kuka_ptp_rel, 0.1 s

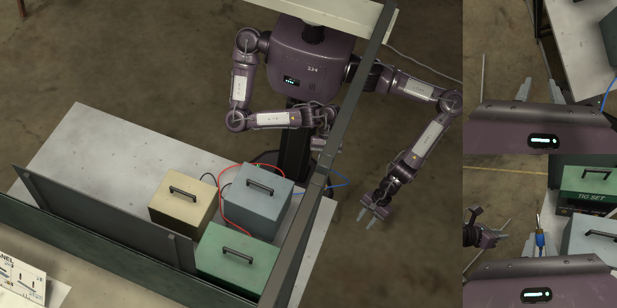R joints 44 -4 -78 111 3 -105 66, 388 181 349, 69 18 -70, 24 -97 -1, 17. L joints 93 90 -122 111 -38 -7 80, 432 387 155, 37 -17 -91, -42 -91 0, 35. Torso joints 877. Base. Camera 1442 221 2046, -50 -19 -85, -36 93 0

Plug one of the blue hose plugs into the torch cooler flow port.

R: PTP_REL {A1 1.40, A2 -0.28, A3 -0.20, A4 0.21, A5 -0.37, A6 0.95, A7 0.17}
R: GRIP(0.2)
